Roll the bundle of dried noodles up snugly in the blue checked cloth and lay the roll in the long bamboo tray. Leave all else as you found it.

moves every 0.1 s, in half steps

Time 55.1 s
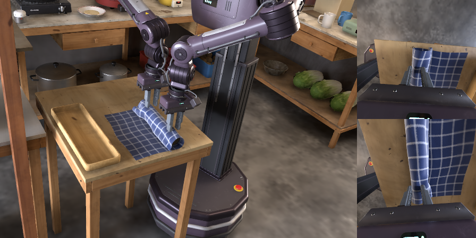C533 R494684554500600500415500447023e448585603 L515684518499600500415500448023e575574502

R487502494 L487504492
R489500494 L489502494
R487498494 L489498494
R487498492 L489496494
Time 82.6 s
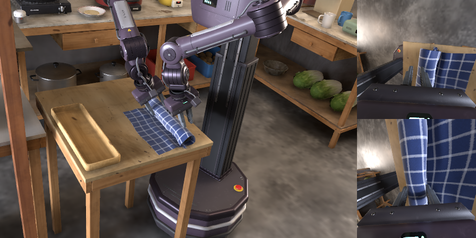C533 R502690559543587526426550455046e451595603 L527682526529594519420535451018e568575505

hold
L502502502
L502502502
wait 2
R502500500500500500514
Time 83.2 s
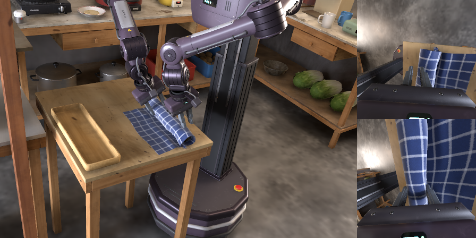C533 R502690559543587526426550455046e451595603 L528682526529594518420535451018e568575505

R502500500500500500512
hold
hold
hold
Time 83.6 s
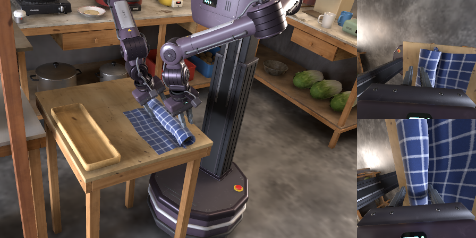C533 R502690559543587526426550455058e451595603 L528682526529594518420535451018e568575505

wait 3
R500498502
R498494500
R498486498500500502500
R497478495e499480494
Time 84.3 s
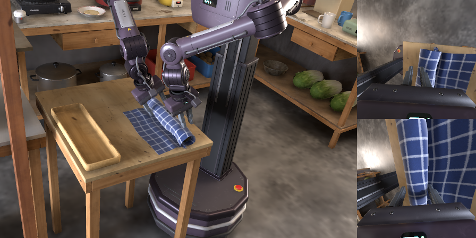C533 R501689559542587526426549455058e451594603 L528682526529594518420535451018e568575505

R495474495497500504500
R495474495495498505500e495472495
R494476497497500508500
R496480499497500506500
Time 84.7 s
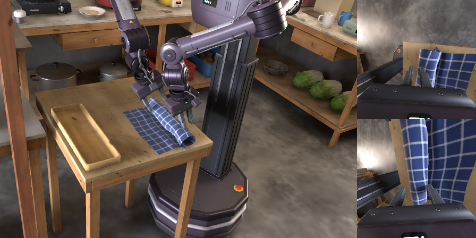C533 R500684557539589524424545453058e449588603 L528682526529594518420535451018e568575505

R498486500497500504500
hold
hold
R504494503500500502460
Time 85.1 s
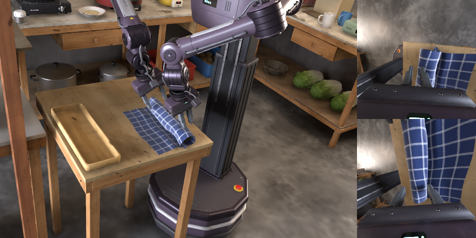C533 R500682557537590522423544453058e449587603 L528682526529594518420535451018e568575505

R505492505
R507490507497500504500
R510490510497500506500
R512492510497500506500
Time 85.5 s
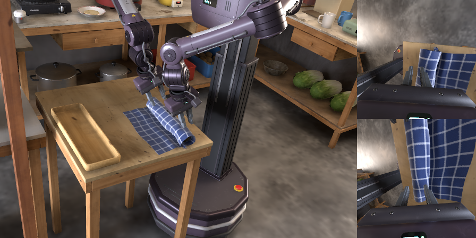C533 R501680558535591521422541452031e448586605 L528682526529594518420535451018e568575505

R514496511497500506500
R515500509497500506500
R515504509497500506500
R513506508497500506500
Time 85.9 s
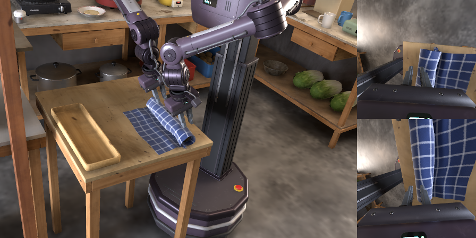C533 R504680560531593519420536451018e448587605 L528682526529594518420535451018e568575505

R509506506497500504500
R504504503
hold
hold
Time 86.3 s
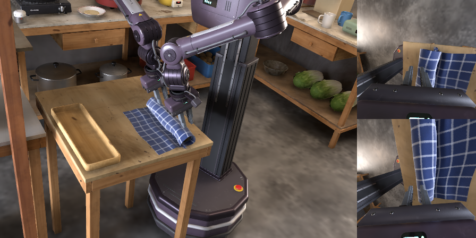C533 R505682560529594518420535451018e448587605 L528682526529594518420535451018e568575505

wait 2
R502500502
hold
R502502502
hold
R504502503
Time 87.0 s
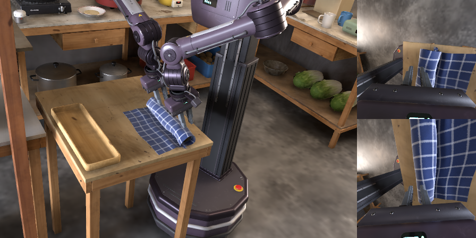C533 R505682561529594518420535451018e448588605 L528682526529594518420535451018e568575505

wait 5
R502502500
hold
R502502502
hold
hold
hold
R500502502 L500502500
R498502500 L498502500
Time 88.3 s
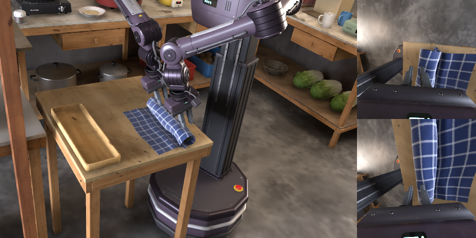C533 R505682561529594518420534451018e448588605 L527682526529594518420535451018e568575505

R494502497 L496502497
R492502497 L492502497
R490504496 L491502494
R489504494 L489504494
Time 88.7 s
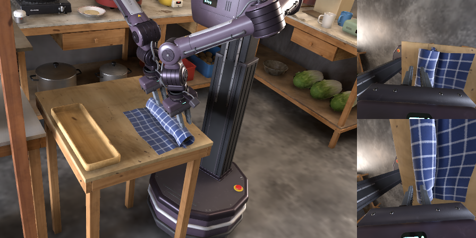C533 R503682560529594518420534451018e448588605 L526682525529594519420535451018e566575506

R487506494 L489506494
R489506494 L489506494
R489506494 L491506494500500500500
R489506494 L491506494
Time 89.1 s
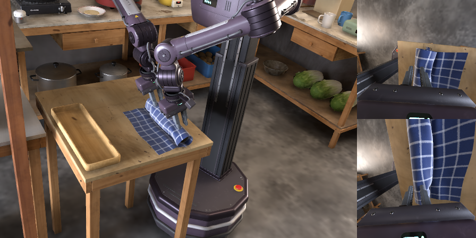C533 R500683558529594518420534451018e448587605 L523682523529594518420534451018e564576507

R489506494 L491506494
R489506494 L491506494
R489504496 L491506494
R489504496 L493506495
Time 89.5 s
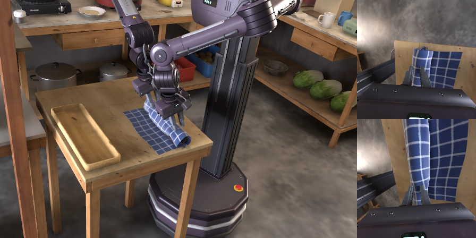C533 R498684556530594518420535451018e448587604 L520683521529594518420534451018e562576509

R490504496 L495506495
R494504497 L498504498
L500504500
hold
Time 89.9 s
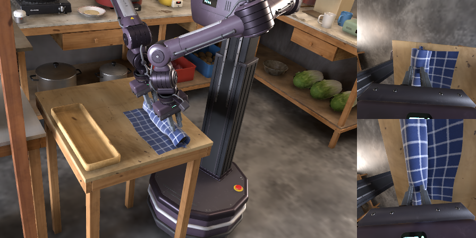C533 R496684555530594518420535451018e449587604 L518683520529594518420534451018e560577509

L504502501
L504500501
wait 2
R500500500
R498502500 L500502500
R496502497 L498504498
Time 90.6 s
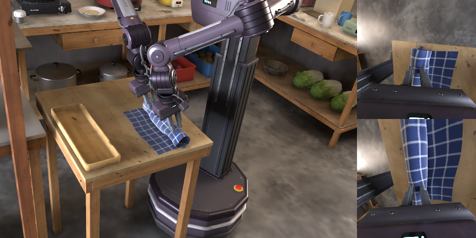C533 R496684555530594518420535451018e449587604 L518683520529594518420534451018e560577510

R492504497 L495504495
R491506494 L493504495
R489508494 L491506494
R489506494 L491504494
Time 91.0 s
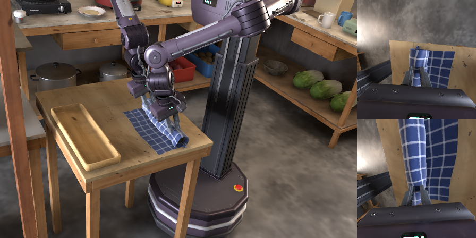C533 R494685554530594518420535451019e449587603 L516684519529594518420535451018e558578511

R487506494 L489504494
R489506494 L489504494
R489504494 L489504494
R489504494 L491506494
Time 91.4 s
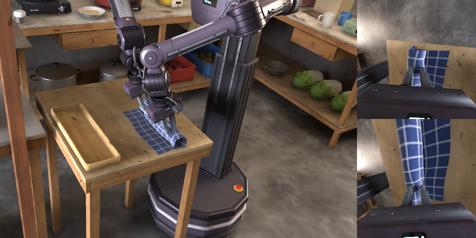C533 R490685552530594518420535451018e449587602 L513685517529594519420535451019e555579513

R489506494 L491506494
R489506494 L491506494
R491506494 L489506494
R489504494 L489506494
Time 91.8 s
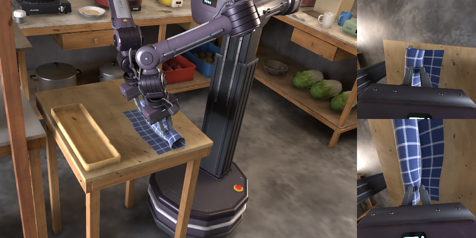C533 R488686550530594518420535451018e450587601 L510685515530594519420535451019e552580516

R489506494 L491506494
R491506494 L491506494
R492504497 L493506495
R492504497 L494504497
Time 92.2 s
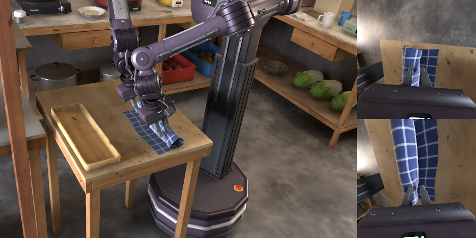C533 R485687549530594518420535451018e451587600 L507686513530594519420535451018e548581519

R494502497 L496502497
R498502500 L500504498
hold
L504500503
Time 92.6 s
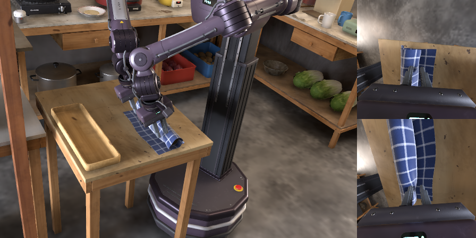C533 R484687548530594518420535451018e451587600 L506686513529594519420535451018e547582520

hold
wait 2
L504494501
L506488501497500504500
L508482501
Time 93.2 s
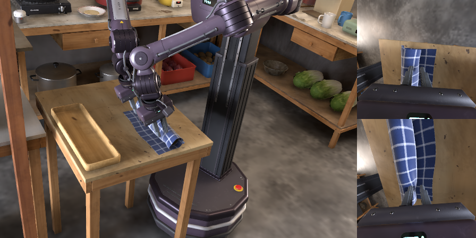C533 R484687548530594518420535451018e451587600 L506685513529594518420534451018e549581518

L510478502497500506500
L515478507495500507500
L522480512494500509500
L528486517494500509500
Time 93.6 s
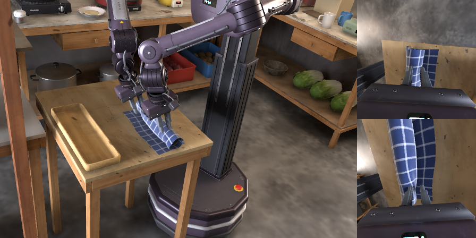C533 R484687548530594518420535451018e451587600 L509681514524596514418528450018e557576512

L531494520497498508500
L525502519
R502502500 L522508514500500502500
L516510511
